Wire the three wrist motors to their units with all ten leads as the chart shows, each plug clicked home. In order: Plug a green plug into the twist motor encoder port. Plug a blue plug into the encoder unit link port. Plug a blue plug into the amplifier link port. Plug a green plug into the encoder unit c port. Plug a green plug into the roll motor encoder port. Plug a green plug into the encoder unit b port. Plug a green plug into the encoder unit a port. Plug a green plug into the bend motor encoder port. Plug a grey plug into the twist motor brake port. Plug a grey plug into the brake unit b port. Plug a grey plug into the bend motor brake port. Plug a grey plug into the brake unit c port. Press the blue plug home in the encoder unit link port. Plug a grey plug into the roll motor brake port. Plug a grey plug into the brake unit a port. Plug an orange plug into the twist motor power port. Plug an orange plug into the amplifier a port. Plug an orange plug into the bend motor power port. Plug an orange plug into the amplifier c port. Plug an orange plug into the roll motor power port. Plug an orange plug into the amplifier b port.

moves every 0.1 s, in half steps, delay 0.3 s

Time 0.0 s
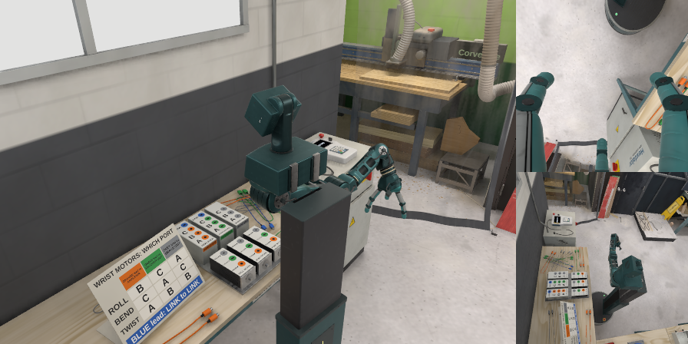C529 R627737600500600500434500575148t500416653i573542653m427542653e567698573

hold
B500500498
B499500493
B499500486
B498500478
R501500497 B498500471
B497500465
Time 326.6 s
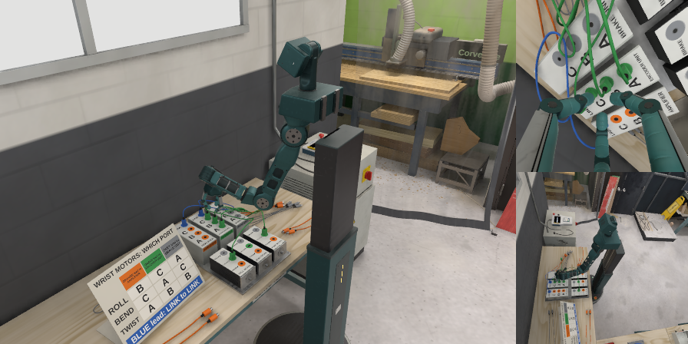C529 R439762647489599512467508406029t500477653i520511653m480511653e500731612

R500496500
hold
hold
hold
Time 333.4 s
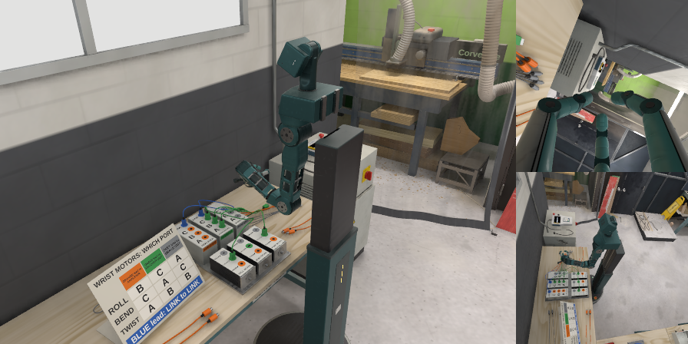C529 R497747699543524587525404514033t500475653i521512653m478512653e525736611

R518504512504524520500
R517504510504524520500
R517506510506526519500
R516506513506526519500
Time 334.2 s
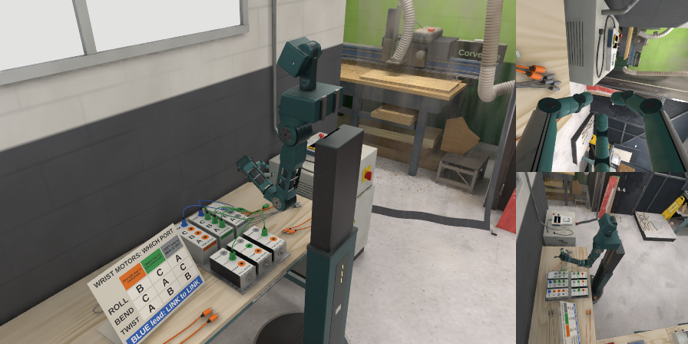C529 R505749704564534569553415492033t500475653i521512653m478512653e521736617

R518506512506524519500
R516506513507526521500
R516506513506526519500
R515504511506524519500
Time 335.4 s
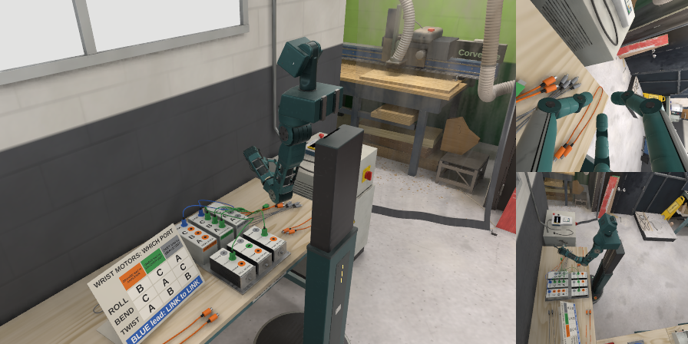C529 R516754710574558535567446448033t500475653i521512653m478512653e517733627

R516508513505526517500
R515506511507524517500
R512504508505518513500
R508502503504512509500
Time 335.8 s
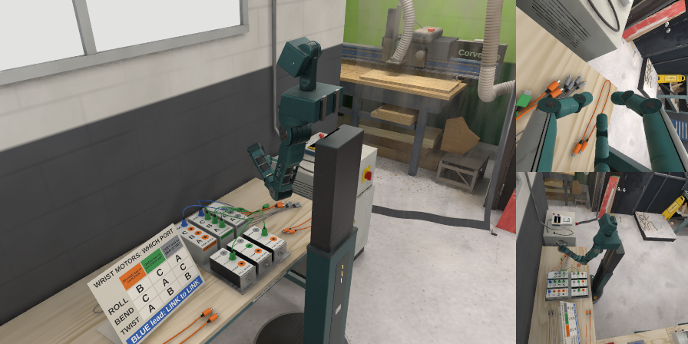C529 R520755713571566524562458434033t500475653i521512653m478512653e518732631

hold
R500500500
hold
hold
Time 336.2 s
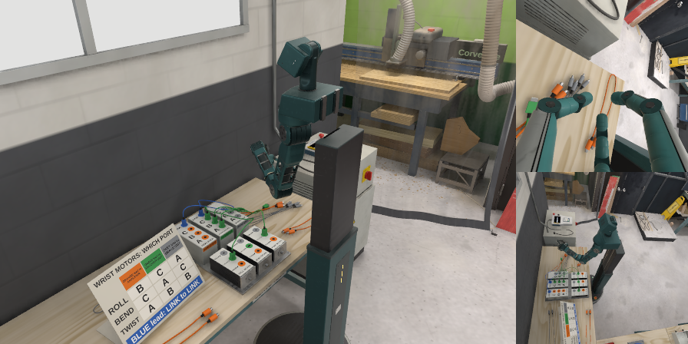C529 R522756714568572518557465425033t500475653i521512653m478512653e518731634

R502528499499500503500
R503554501
R502568499499500503500
R499568498500500504500
R499568498
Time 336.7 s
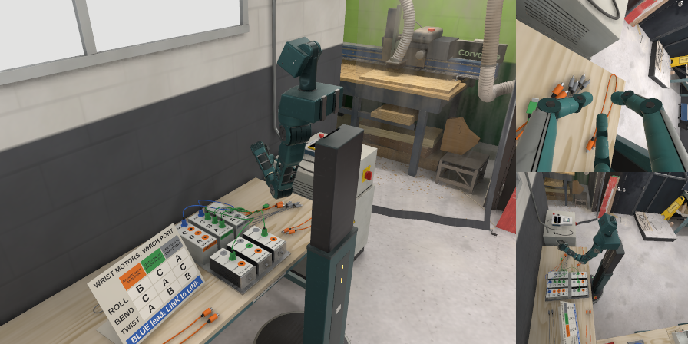C529 R522758714567572518557466425033t500475653i521512653m478512653e518732633

R500566500500498504500
R501566502500498504500
R501568502498500505500
R499568503498500505500
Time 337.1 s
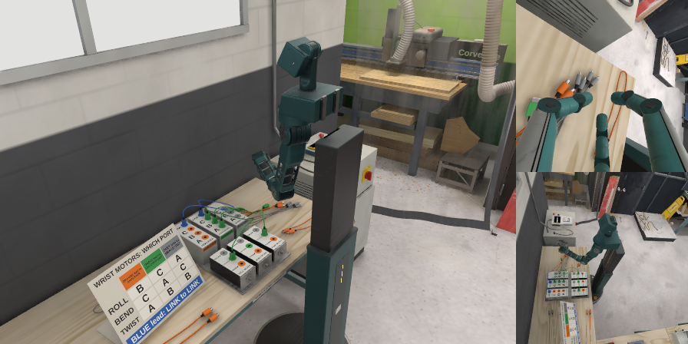C529 R522773714566574517557466425033t500475653i521512653m478512653e520733631

R499564503
R498548501
R497532499501498502500
R499524498
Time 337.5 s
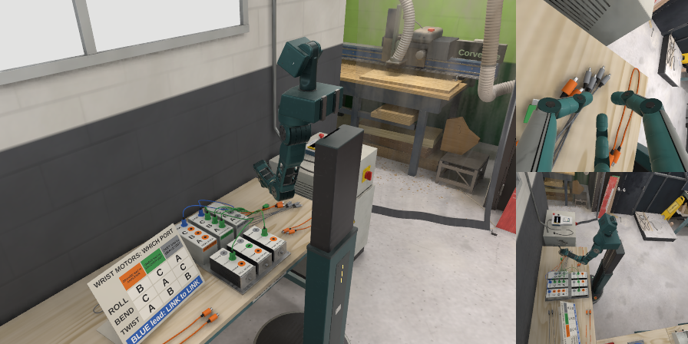C529 R522787714563576516558467426033t500475653i521512653m478512653e520733631

R501522497
R500512500
hold
hold
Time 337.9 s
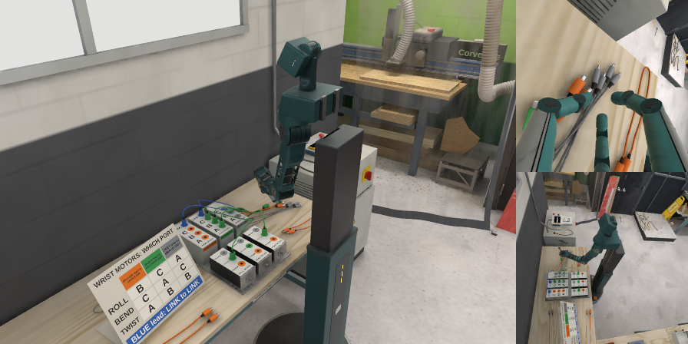C529 R521796714562576516559467426033t500475653i521512653m478512653e520732632

hold
R501506497t500498500i502501500m498501500
R503512497t500494500i506503500m495503500
R505514496
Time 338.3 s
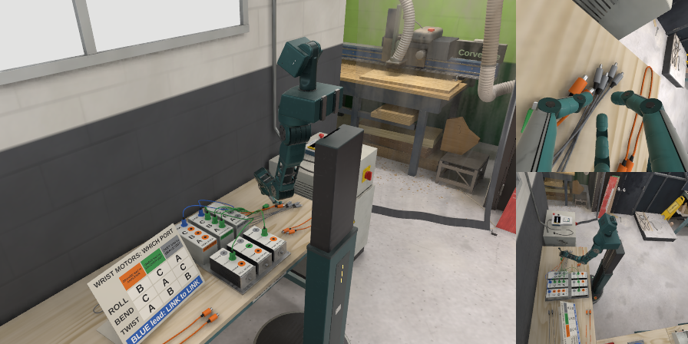C529 R521797715562576517559467426033t500475653i521512653m478512653e520732632

R503512497
R503512497501502502500
R503512497
R501508497
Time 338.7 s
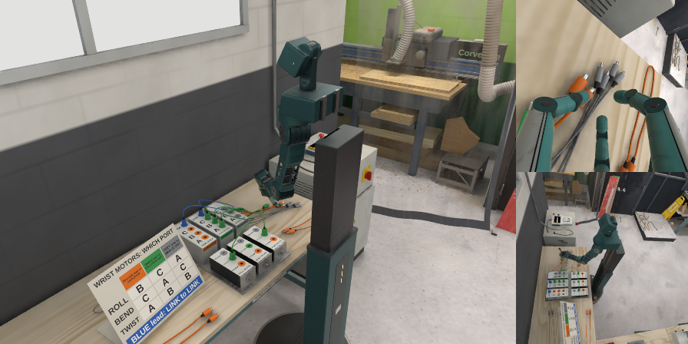C529 R522799714562576517559467426043t500470653i526515653m474515653e520732632

Ri500500499
R500500500
hold
hold
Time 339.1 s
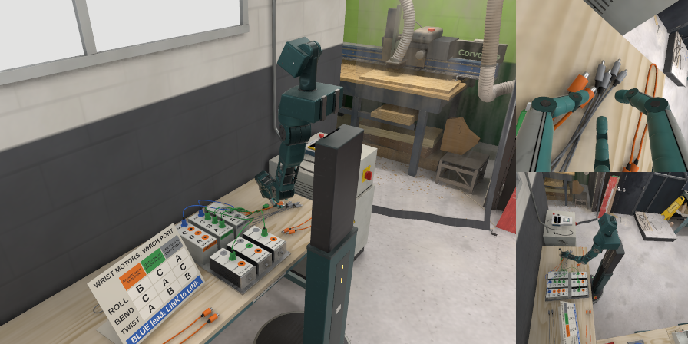C529 R522801713562577516559468426045t500469653i527515653m474515653e520732632

hold
R500502500
R500504500
R501504502
R501504502
R500504500
hold
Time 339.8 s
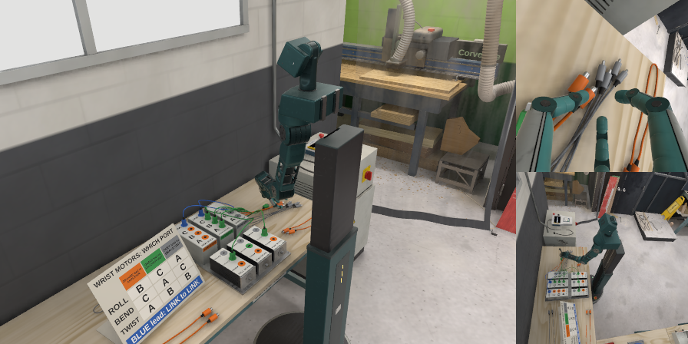C529 R522802713562577516559468426045t500469653i527515652m474515653e520732632

R499502498
R499504498
R500504500499500498500
R500502500
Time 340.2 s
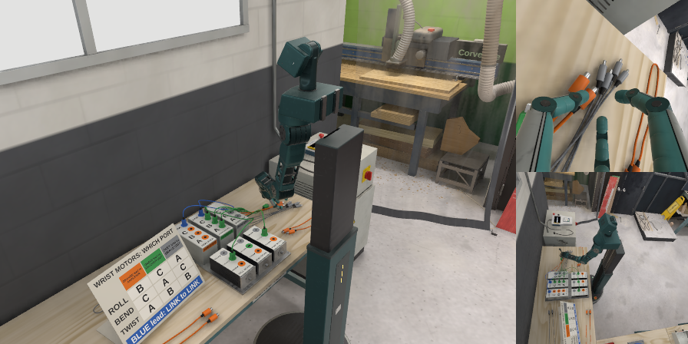C529 R522803714562577516559468426045t500469653i527515652m474515653e520732633

R500502500
R500504500
R500504500
R500504500
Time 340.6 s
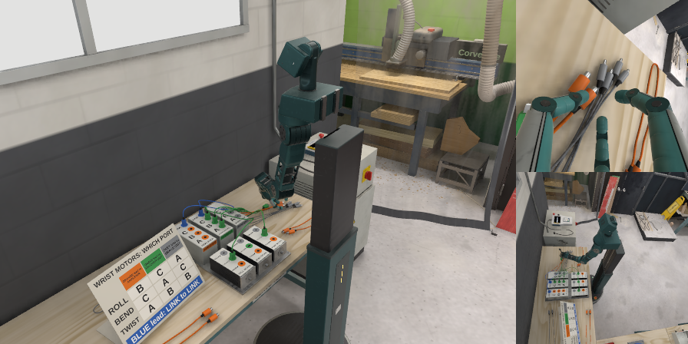C529 R522803713563576516559467426045t500469653i527515652m474515653e520732633

hold
R500502500
R500502500
R500504500
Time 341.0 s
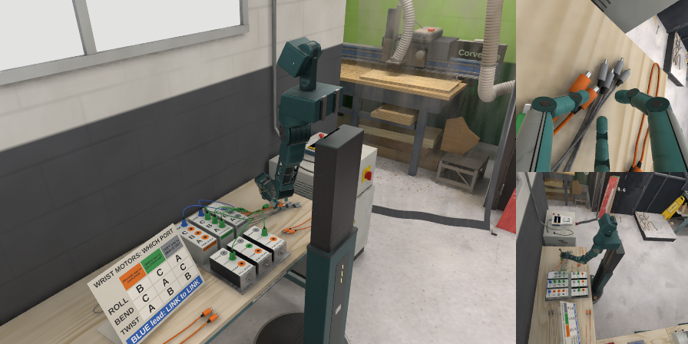C529 R523804713563576516559467426044t500470652i527515652m474515653e520732633

R500504500
hold
Rt500499500
hold
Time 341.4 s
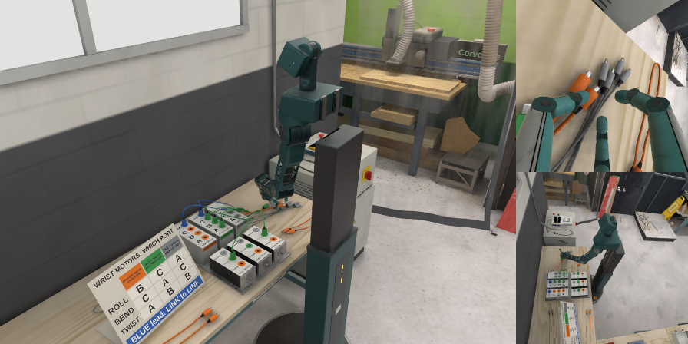C529 R523805713563576516559467426044t500470652i527515652m474515653e520732633

Rt500498500
hold
R499500503
R498500505t500499501
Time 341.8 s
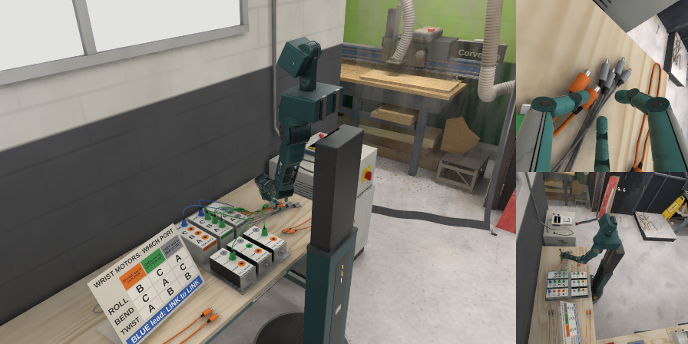C529 R523805713563576516559467426044t500470652i527515652m474515653e520732633

R499500507
R499502507t500500501
R499502507
R499500507
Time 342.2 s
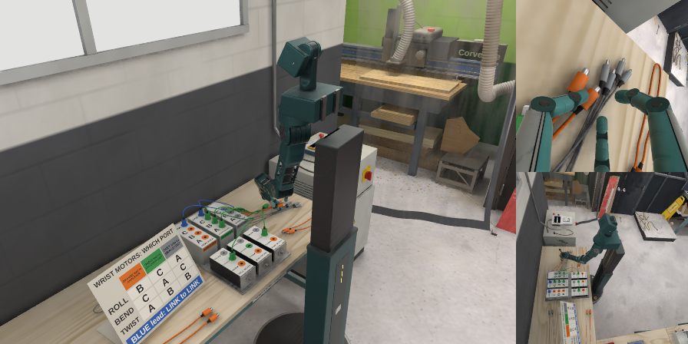C529 R522805714563576516559467426045t500468653i527515652m474515653e519732634

R499498507
R499500507
R499500507t500500499
R499500507
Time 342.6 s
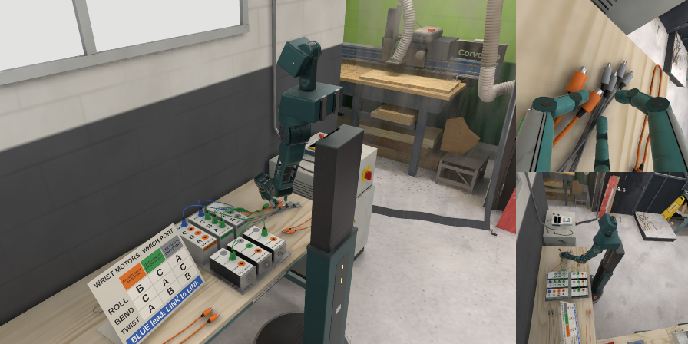C529 R522805715563576516559467426045t500469653i527515652m474515653e519731636

R499500507
R499500507
R497500508
R497500508
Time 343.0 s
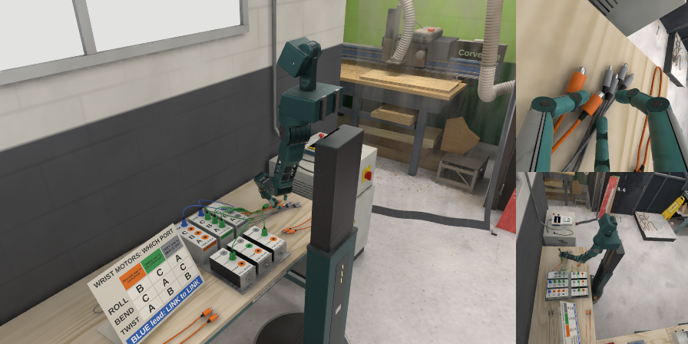C529 R522805717563576516559467426044t500470652i527515652m474515653e518730637

R499500507
R499502507t500499501
Rt500503501i496498501m505497500
R497500499t500504500i496498500
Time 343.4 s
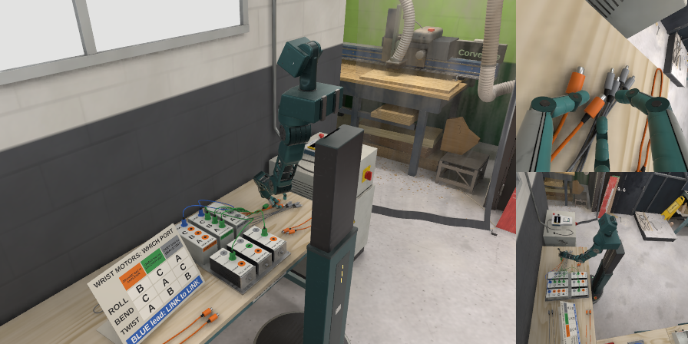C529 R521805718563576516559467426044t500470652i527515652m474515653e518729639

R497500493500498500500t500505500i496498500
R496500491t500505499i495497498m506497498
R496502491t500501500i499499500m500500499
R496502491
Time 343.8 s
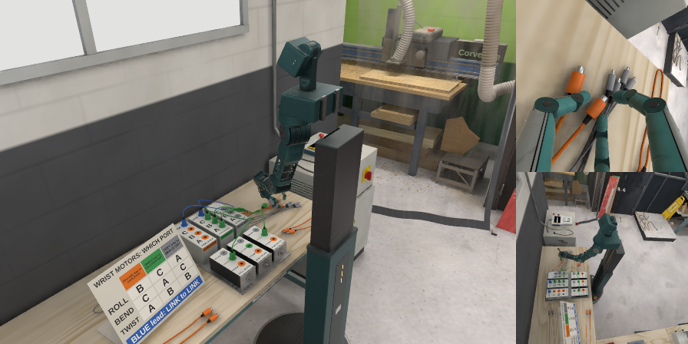C529 R521805719563576516559467426037t500473653i524514653m477513653e517729640

R497502493m498501501
hold
hold
hold
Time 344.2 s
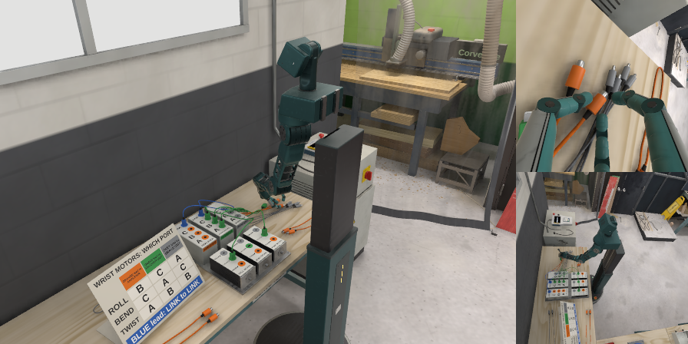C529 R520805717562576516559467426033t500475652i522513652m479512652e517730638

R500502500503496501500t500501500
R500504500503492501500i499500500
R502506499500488500500
R504508498500486500500
R503508497500490500500
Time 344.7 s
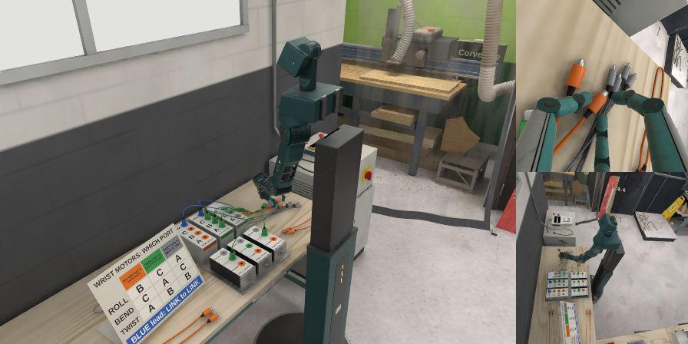C529 R520806717562576518560468427034t500474652i522513652m478513653e518730637

R502506499500494500500
R501504502
R500504500
R500504500
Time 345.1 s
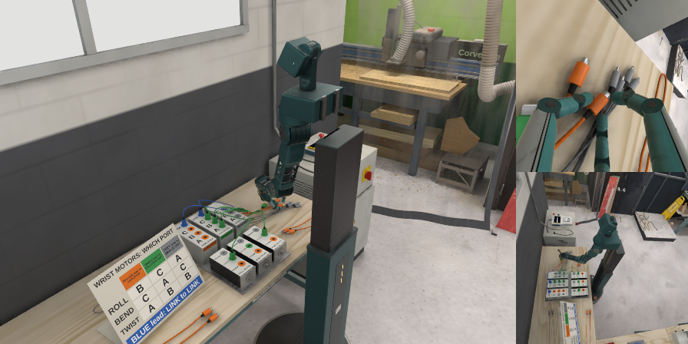C529 R520807717560576523566468432033t500475652i521512652m478513653e519731635

hold
R500502500
R500502500
R500504500
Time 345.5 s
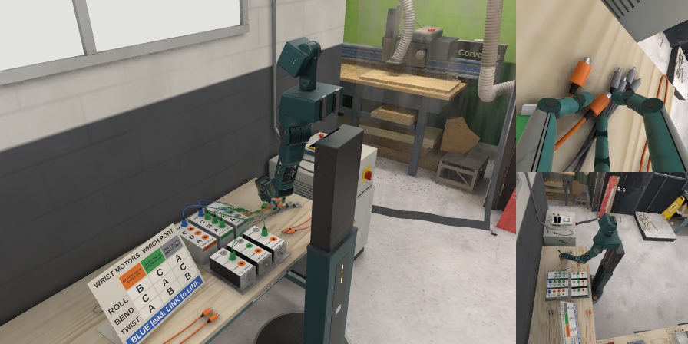C529 R520808717560576524567468433033t500475652i521512652m478513653e519731635

R500504500
R500500500
hold
hold
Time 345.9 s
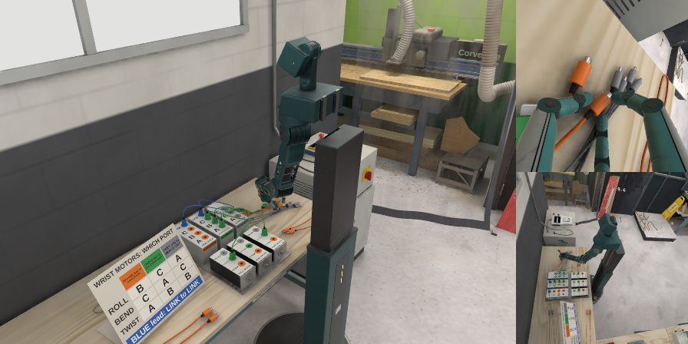C529 R520808717560576523567468433032t500475652i521512652m479512652e519731635

hold
hold
hold
Rt500503500i498499500m502499500
Rt500505500i496498500m504498500
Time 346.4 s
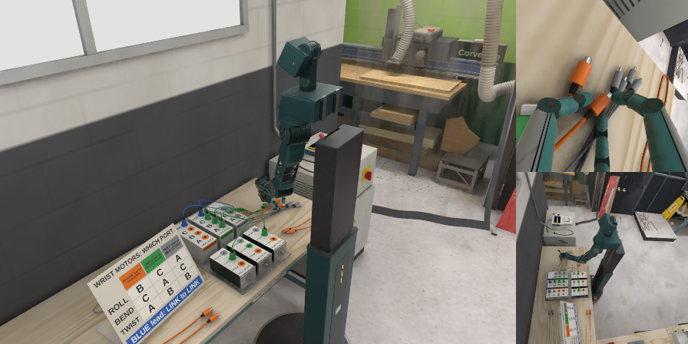C529 R520808717560576523567468433032t500475652i521512652m479512652e519731635

Rt500505500i496498500
Rt500502499i497498499m503498499
Rt500507497i490494496m510494496
Rt500509496i488493494m512493494
Rt500510496i489494494m512493494
